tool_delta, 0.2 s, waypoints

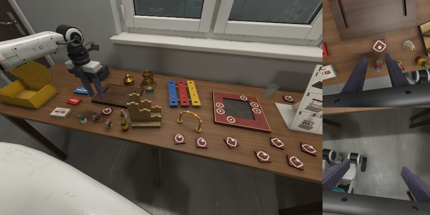R 389 252 -11, 0 100 0, 90 0 -44, 128. L -309 406 481, 0 100 0, 96 0 -27, 45. Base. Head 26 46. Camera 534, 0 72 70, 100 0 0

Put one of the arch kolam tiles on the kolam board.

L507509533499501498500 B500500500
